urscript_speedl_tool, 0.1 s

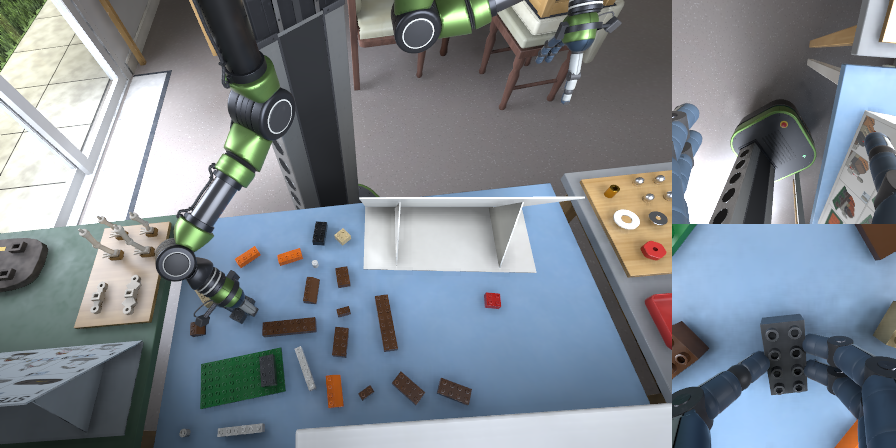R -319 839 271, 0 100 0, -90 0 44, 25, tips 0 -20 144, 12 22 146, -12 22 146. L 463 611 738, 0 100 0, 4 0 -100, 126, tips 0 75 145, 12 -74 147, -12 -74 147. Base. Camera 863, -9 86 51, 99 10 0

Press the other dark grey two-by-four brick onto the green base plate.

speedl(in_tool([-0.004, 0.002, -0.059, 0.00, 0.00, 0.00]), a=5) # right
rq_move(234) # right
set_thumb([0.000, 0.000, 0.000]) # right
set_index([0.000, 0.000, 0.000]) # right
set_middle([0.000, 0.000, 0.000]) # right
speedl(in_tool([0.000, 0.000, 0.000, 0.00, 0.00, 0.00]), a=5) # left
rq_move(0) # left
set_thumb([0.000, 0.000, 0.000]) # left
set_index([0.000, 0.000, 0.000]) # left
set_middle([0.000, 0.000, 0.000]) # left
set_base([0.000, 0.000, 0.00])
